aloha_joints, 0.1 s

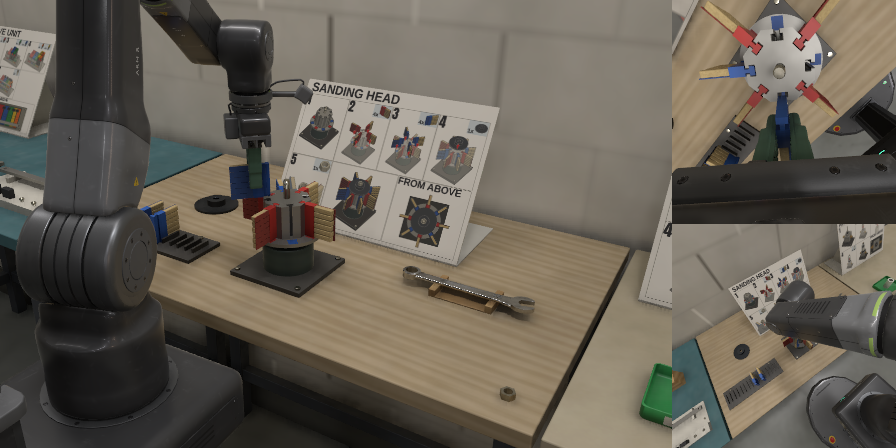R joints -18 26 98 0 56 -114, 473 65 179, 0 0 -100, -74 -67 0, 11. Torso joints 477. Base. Camera -416 -582 603, 79 44 -42, 49 -87 1
[-0.313, 0.448, 1.719, -0.005, 0.970, -1.988, 0.10, 0.477, 0.000, 0.000, 0.000]

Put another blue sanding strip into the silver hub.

[-0.312, 0.453, 1.721, -0.005, 0.964, -1.990, 0.00, 0.477, 0.000, 0.000, 0.000]
